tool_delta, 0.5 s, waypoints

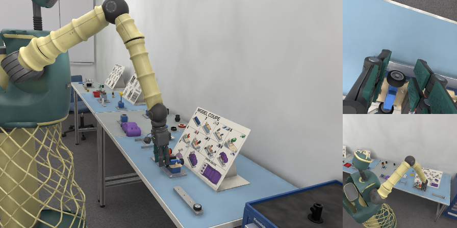R -12 548 1200, 13 99 6, -43 0 90, 38. Base. Camera 1472, 1 26 97, 100 -6 0

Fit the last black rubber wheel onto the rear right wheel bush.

R498484459492496520500 B500500500
